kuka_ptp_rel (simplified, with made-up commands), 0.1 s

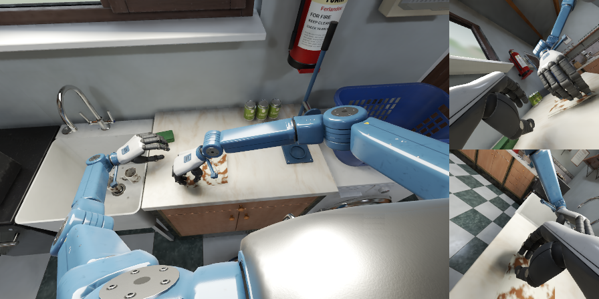R joints 63 0 -103 76 72 -36 -11, 549 308 934, 0 0 -100, 0 100 0, 30, tips 21 41 176, 30 92 178, 6 92 178, -18 93 172, -39 95 155. L joints 26 39 -23 38 142 -91 -116, 688 434 977, 28 -77 -58, -20 54 -82, 44, tips 21 -34 177, 30 -99 178, 6 -99 178, -18 -100 173, -39 -103 155. Torso joints 651. Camera 122 185 1791, 56 -5 -82, -9 -100 0

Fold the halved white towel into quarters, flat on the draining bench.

R: PTP_REL {A1 -0.30, A2 0.04, A3 -0.11, A4 -0.13, A5 -0.21, A6 0.20, A7 -0.06}
L: GRIP(44.3)
